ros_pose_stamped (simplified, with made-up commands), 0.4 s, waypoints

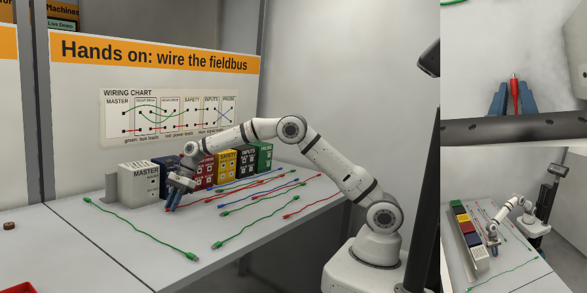R 698 338 15, 6 47 -88, 99 -10 1, 18. Base. Camera -142 1169 510, 59 -78 -21, -79 -61 6
pose: {position: {x: 0.6982, y: 0.3379, z: 0.0154}, orientation: {x: -0.719, y: -0.651, z: -0.184, w: 0.160}}
gripper: {position: 0.0182}
base: {forward: 0.0000, left: 0.0000, turn_left: 0.000}

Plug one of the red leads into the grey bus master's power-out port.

pose: {position: {x: 0.6986, y: 0.3379, z: 0.0152}, orientation: {x: -0.719, y: -0.651, z: -0.184, w: 0.160}}
gripper: {position: 0.0000}
